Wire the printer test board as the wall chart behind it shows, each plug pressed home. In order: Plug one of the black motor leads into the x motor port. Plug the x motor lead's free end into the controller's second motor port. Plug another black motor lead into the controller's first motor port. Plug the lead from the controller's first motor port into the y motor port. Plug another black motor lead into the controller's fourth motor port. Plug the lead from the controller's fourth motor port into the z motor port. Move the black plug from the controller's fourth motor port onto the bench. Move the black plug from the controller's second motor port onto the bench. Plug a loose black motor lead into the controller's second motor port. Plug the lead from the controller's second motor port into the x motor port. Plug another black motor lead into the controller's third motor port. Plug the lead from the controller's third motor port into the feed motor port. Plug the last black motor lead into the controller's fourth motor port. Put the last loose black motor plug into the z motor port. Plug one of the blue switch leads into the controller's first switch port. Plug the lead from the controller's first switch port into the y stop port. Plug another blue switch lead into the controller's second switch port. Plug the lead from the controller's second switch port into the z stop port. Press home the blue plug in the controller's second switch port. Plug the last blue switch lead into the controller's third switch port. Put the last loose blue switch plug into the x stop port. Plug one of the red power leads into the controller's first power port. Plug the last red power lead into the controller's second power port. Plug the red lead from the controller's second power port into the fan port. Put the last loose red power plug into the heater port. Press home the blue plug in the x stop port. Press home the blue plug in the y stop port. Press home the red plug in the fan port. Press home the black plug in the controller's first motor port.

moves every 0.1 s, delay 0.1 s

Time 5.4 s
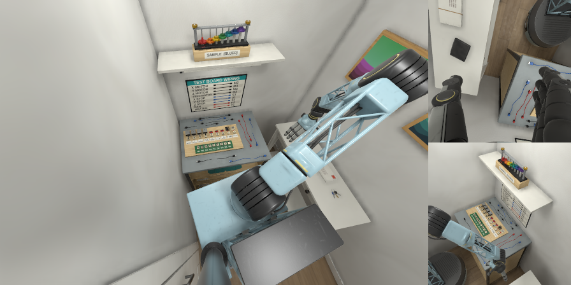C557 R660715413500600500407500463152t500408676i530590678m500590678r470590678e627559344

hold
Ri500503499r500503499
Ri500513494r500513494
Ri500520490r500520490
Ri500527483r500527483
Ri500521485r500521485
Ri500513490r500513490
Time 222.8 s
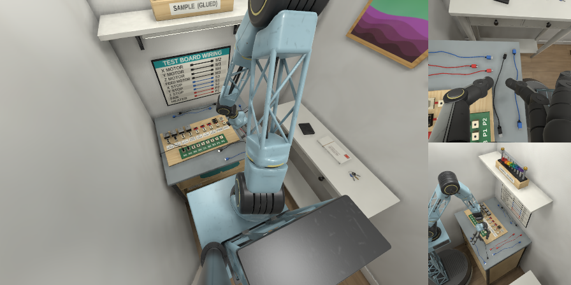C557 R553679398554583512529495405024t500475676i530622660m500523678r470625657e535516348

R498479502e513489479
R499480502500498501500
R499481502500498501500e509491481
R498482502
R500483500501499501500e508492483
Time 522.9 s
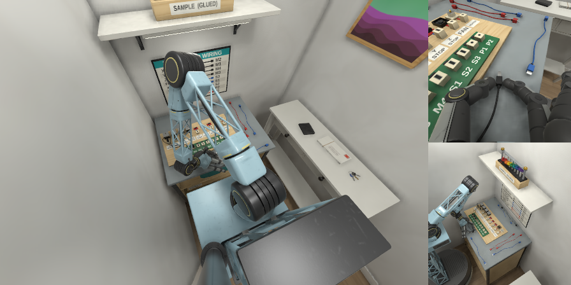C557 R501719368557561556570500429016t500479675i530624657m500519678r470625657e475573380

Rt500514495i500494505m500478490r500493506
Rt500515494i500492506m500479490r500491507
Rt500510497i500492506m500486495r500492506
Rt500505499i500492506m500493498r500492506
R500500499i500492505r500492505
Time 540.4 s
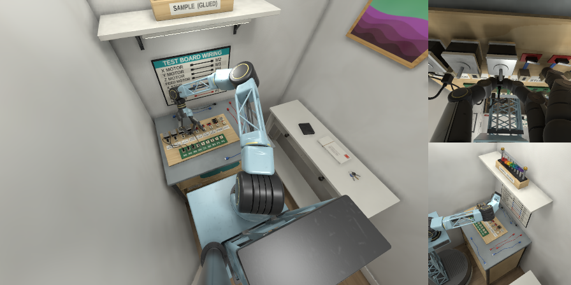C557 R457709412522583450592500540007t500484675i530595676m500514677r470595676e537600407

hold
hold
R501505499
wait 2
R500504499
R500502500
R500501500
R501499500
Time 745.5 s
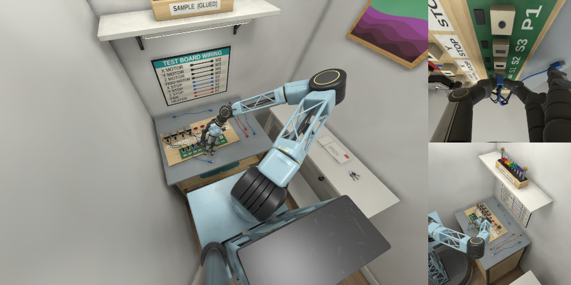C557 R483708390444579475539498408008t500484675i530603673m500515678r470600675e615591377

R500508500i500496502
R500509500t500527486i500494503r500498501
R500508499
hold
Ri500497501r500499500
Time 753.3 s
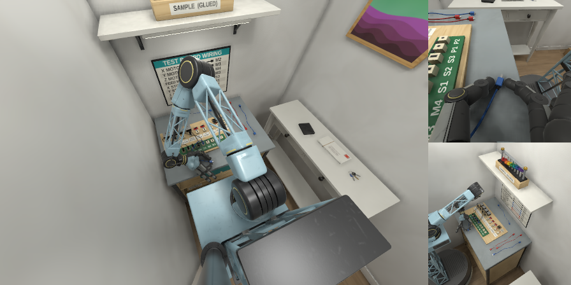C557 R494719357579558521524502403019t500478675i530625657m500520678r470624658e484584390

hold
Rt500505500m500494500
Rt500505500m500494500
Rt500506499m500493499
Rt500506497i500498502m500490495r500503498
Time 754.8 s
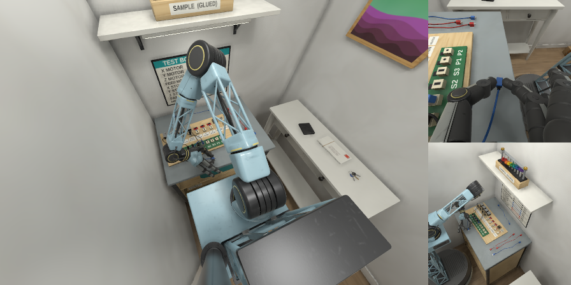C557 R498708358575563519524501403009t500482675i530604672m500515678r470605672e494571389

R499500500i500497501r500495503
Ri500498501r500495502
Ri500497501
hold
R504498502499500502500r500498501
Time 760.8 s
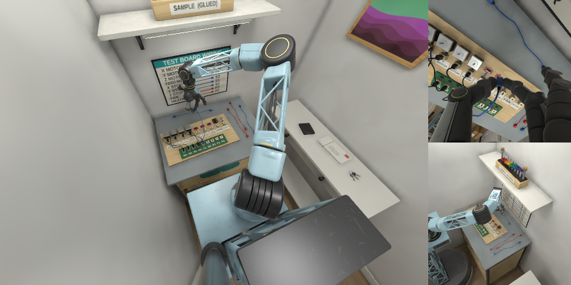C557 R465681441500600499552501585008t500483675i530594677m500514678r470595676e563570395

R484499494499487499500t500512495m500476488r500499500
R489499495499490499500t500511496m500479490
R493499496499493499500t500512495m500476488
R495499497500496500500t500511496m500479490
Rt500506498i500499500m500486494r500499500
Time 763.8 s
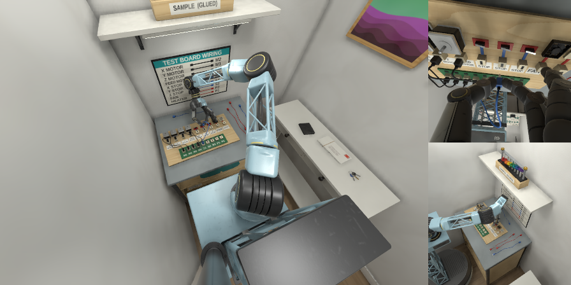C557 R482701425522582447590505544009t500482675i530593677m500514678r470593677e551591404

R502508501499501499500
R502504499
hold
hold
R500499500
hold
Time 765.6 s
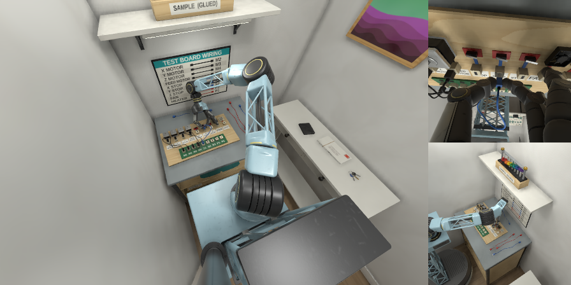C557 R483708425521582447591503542009t500482675i530594677m500514678r470594676e552594405

R500504500t500508498m500485494
R500503500t500509497m500483493
R500503500t500511496m500480491
Rt500513495m500478490
Rt500514494m500476488
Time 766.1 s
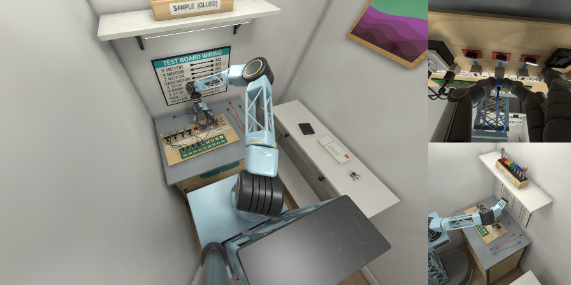C557 R482708425521582447591503542008t500482675i530594677m500514678r470594676e552595405

Rt500516494m500473487
hold
R500503500
Rt500512496m500480491
Rt500504499m500493498
R500502500t500499500m500500501
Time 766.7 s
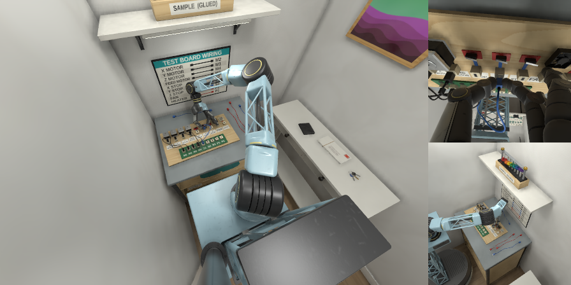C557 R482708425522582447591503541008t500483675i530595677m500514678r470594676e551595405

R500502499502500501500m500501500
R500501499503500501500
R500499497505500502500t500499500m500500499
R500499496505500502500t500497499m500502499
R501498495505501501500t500495499m500503499
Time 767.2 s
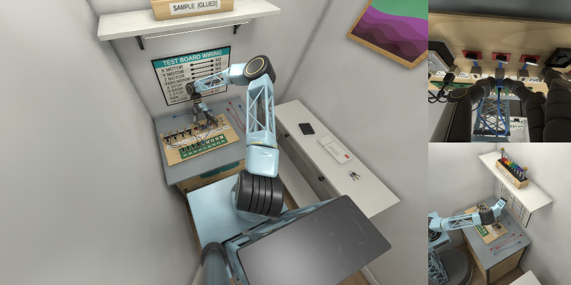C557 R483709424520585452591501541013t500481676i530595677m500517678r470594676e553592404

R501499496504501501500t500497500m500503499
R501499498t500499500
Ri500510495m500502500r500510495
Rt500500501i500517491r500519490
Ri500518489r500520489
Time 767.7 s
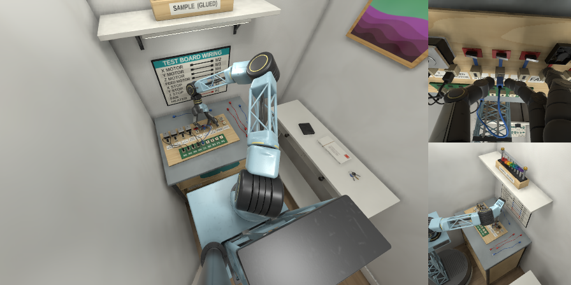C557 R483708423519588456591501540020t500477675i530600674m500520677r470600674e555588403

Ri500515490r500515490
Ri500512491r500511491
Ri500511491m500500501r500509492
R500498500r500505496
R501497501t500502500m500499500r500505496
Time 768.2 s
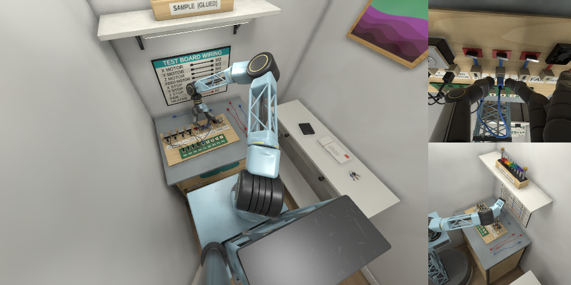C557 R483708423519588456591501540020t500477676i530622659m500521678r470621661e555589403

Rt500505500m500496500
R501499500t500505500m500494500
Rt500505500
Rt500505500m500494500
Rt500505498i500499500m500492497r500501499
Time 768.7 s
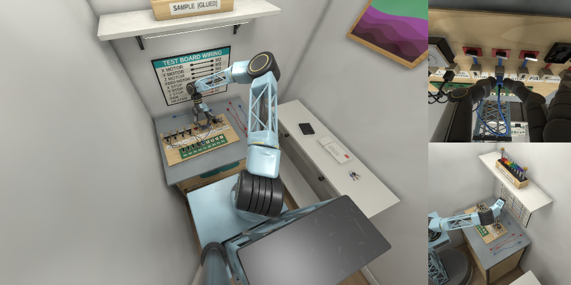C557 R483707423519588456592501540011t500482676i530625657m500517679r470623659e556588403

Rt500515493i500496503m500476488r500498501
Rt500525487i500493506m500462478r500495504
Rt500527485i500493505m500459474r500493506
Rt500527486i500494504m500458475r500494505
Ri500496503r500495503
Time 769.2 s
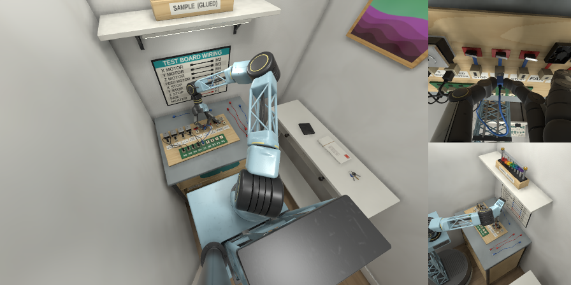C557 R483708423519587455591501540007t500485675i530612667m500515678r470614666e556588403

Ri500499500r500495503
R500500500i500501499
hold
R500501500
hold
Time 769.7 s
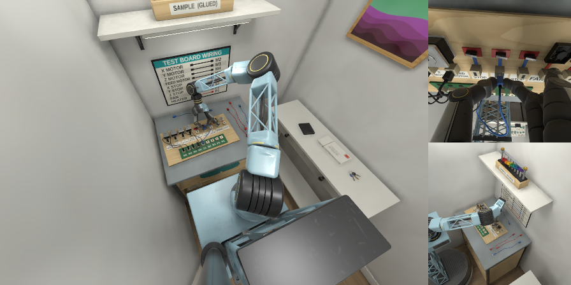C557 R483708423519588455591501540007t500485675i530604673m500515678r470603674e556588403

R500502500
R500504500
R499507500
R500508500
R500507500
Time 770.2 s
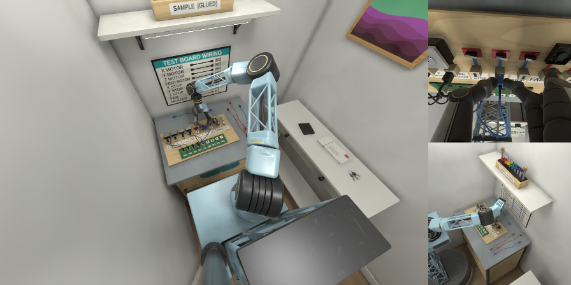C557 R483709423519587455591501540007t500485675i530603673m500515678r470603674e555589403

hold
hold
R500502500
R500500500
R500499500
R500497500
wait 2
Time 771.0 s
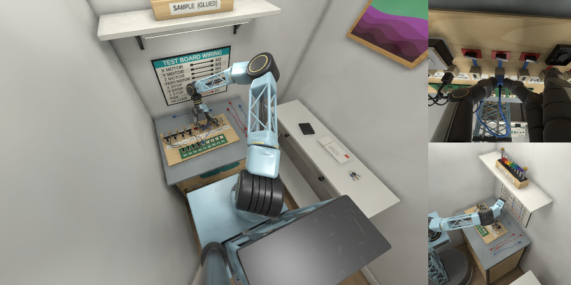C557 R483709423519587455591501540007t500485675i530603673m500515678r470603674e555589403

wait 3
R499496500
R499495500
hold
R500497500
hold
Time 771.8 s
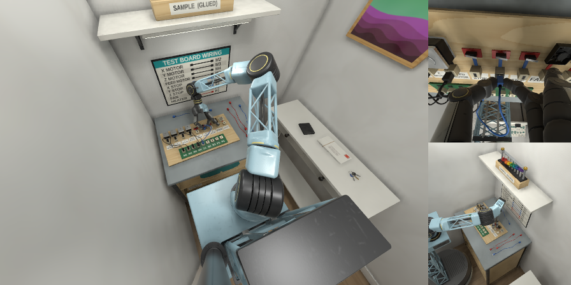C557 R483708423519588456591500540007t500485675i530603673m500515678r470603674e555588403

hold
R499497500
R498497500
hold
R499498500
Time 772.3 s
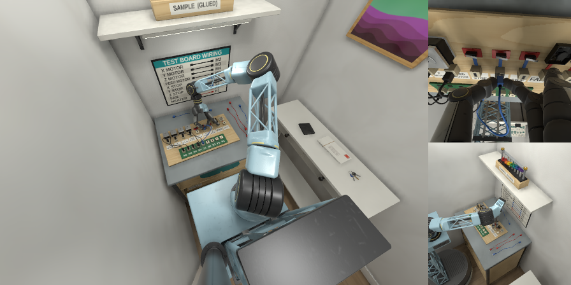C557 R483708423519588456591500540007t500485675i530603673m500515678r470603674e555588403

R499500500
R499502500
R499504500
R499506499
hold
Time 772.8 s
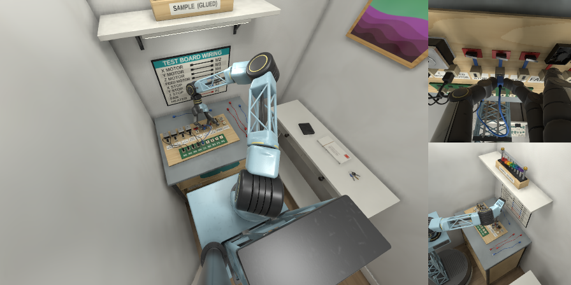C557 R483708423519587456591500540007t500485675i530603673m500515678r470603674e555589403

hold
R499502500
R499500500
R499498500
R499497500
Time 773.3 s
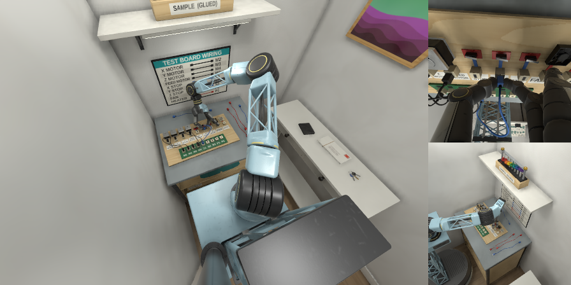C557 R483709423519587456591500540007t500485675i530603673m500515678r470603674e555589403

Ri500504497m500457474r500505497
R499497501
hold
hold
hold
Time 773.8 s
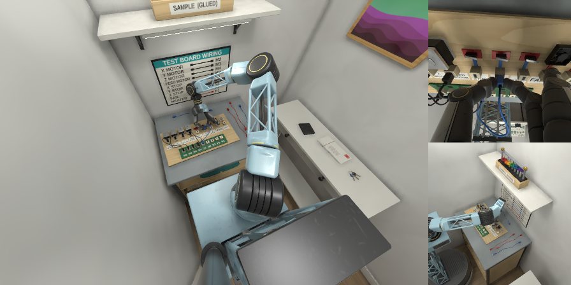C557 R483709423519587455591500540007t500485675i530602674m500515678r470607671e555589403

R499497499
hold
R499497499
R499498499
R499500499
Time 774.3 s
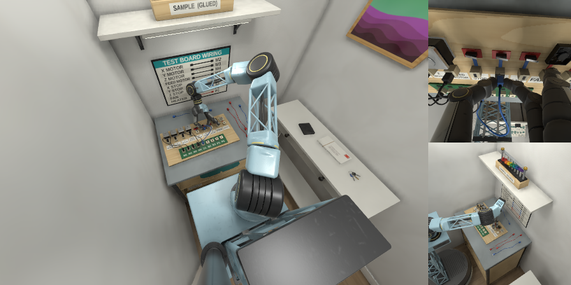C557 R483709423519588456591500540007t500485675i530601674m500515678r470607671e555589403

R498501500
R498503500
R499504499
R499504499
hold
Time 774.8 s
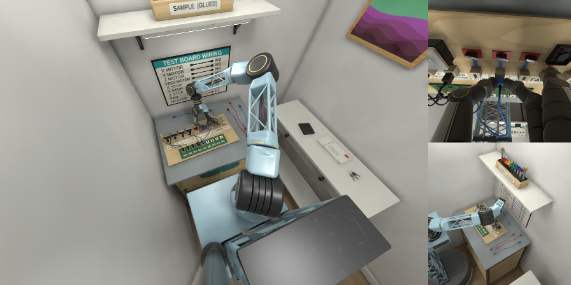C557 R483709423519588456591500540007t500485675i530601674m500515678r470607671e555589403

R499502499
R499501499
R499499499
R499498499
R499498499
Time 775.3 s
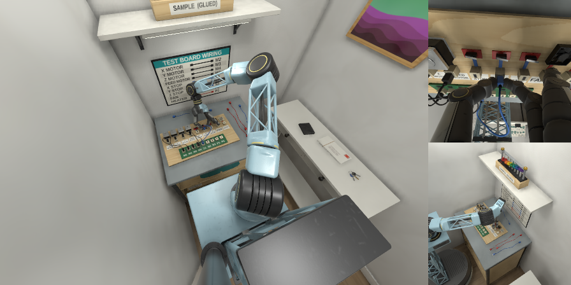C557 R483709423519587456591500540007t500485675i530601674m500515678r470607671e555589403

hold
hold
Rt500513494i500503498m500476489
Rt500501500i500501500m500499500
R499497500t500499500m500501500
R499497501
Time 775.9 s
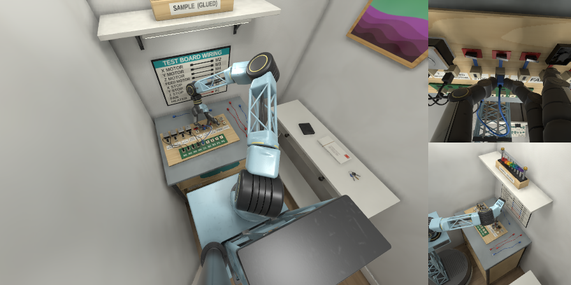C557 R483708423519588456591500540010t500484676i530601675m500517679r470607671e555589403

R499495502t500499499m500499499
R499493503m500499499r500501499
R499487505t500495500i500504498m500503499r500503498
R498481506t500498500m500501499
R497476507t500495501i500509494m500504500r500507495
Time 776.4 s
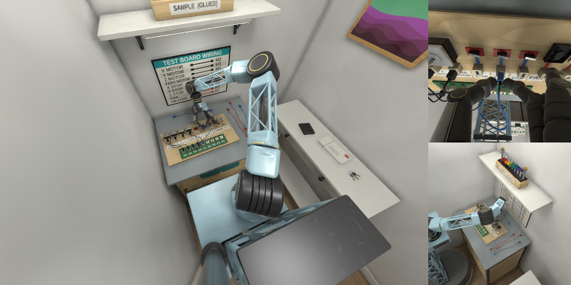C557 R482705424519587455591501540013t500482675i530603673m500518678r470606671e555587403

R496474507t500494500m500504500r500511492
R497477506i500514490r500510492
R498483506t500496500i500509494r500507495
R500489505i500505496m500501500r500505496
R500493503i500506495r500505496
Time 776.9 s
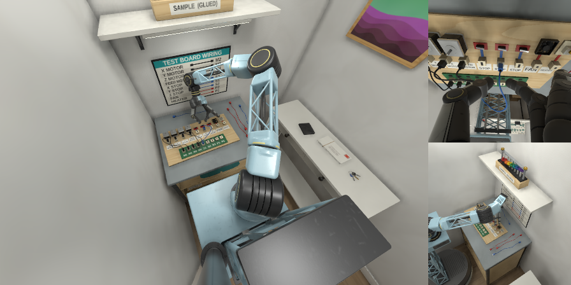C557 R481694428519588456592501540025t500475675i530616665m500523678r470616665e554582401

Ri500508493r500506495
Ri500507494r500505495
hold
Rr500503497
Rr500503497
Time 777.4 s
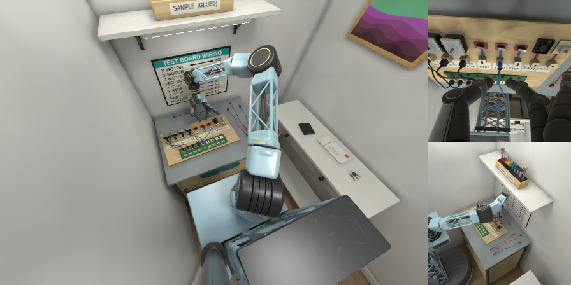C557 R481692428519588456591501540026t500474675i530625657m500523678r470620661e554581401

Rr500503497
R500501500r500503497
R500502500r500503497
Rr500503497
Rr500506495
Rr500507494
Rr500505496
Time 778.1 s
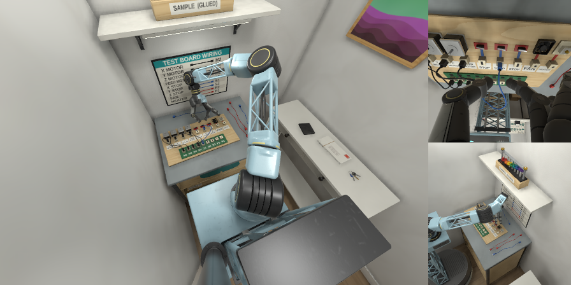C557 R481693428519587455591501540026t500474675i530625657m500523678r470619662e554582401

R500502499r500503497
R501508497500500499500t500502500i500499501m500495499r500500499
R502515494t500499500i500499500m500500501r500501499
R503521492t500503500i500499501m500495499r500499501
R503524492501500500500t500500501i500501499m500502500r500501499
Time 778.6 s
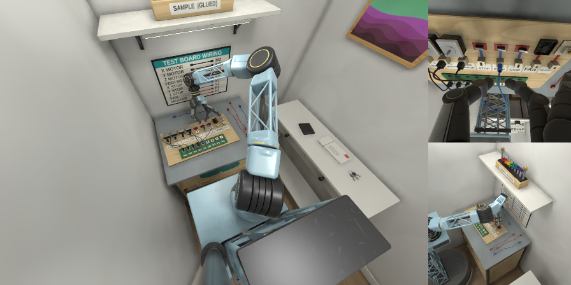C557 R481697427520587455591500540024t500475675i530623659m500522678r470624657e554584402

R503524492i500504496
R501521493t500501501i500502498m500501501
R501515495t500502499m500496499r500500501
R501510497t500501499m500500501r500501500
R501506498t500501500i500504496m500499500
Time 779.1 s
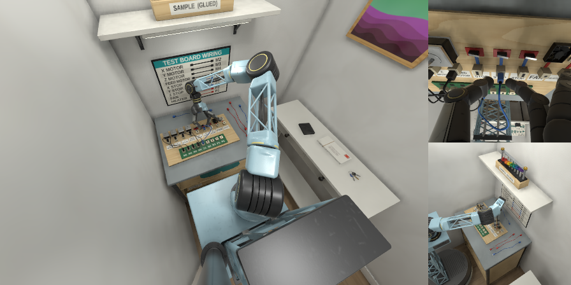C557 R482707423520588456591499540021t500476676i530622660m500520677r470625657e554588403

Rm500501500
hold
R500500500t500501500i500503497m500499500
Rt500504500m500496500
Rt500505500
Rt500505500i500503497m500496500
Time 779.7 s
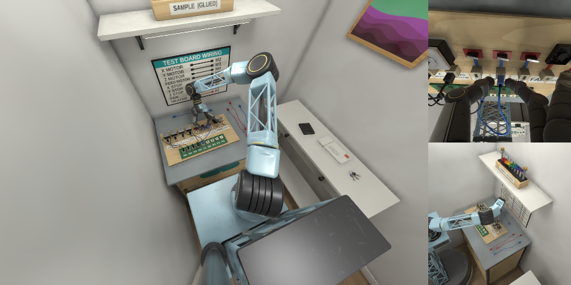C557 R482708423520588456591500540017t500479676i530621660m500519678r470623658e555589403

Rt500505500m500501500
Rt500505500m500501500
Rt500505500
Rt500502499m500495499r500501499
Rt500505497i500501499m500489496r500498502
